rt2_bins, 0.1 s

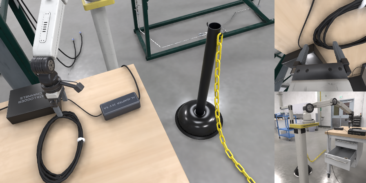R 699 -270 425, 10 -3 -99, 94 -31 11, 68. Camera 1305 -96 1084, -64 13 -75, 30 95 -10

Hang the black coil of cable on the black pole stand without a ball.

0 127 125 122 128 128 135 0
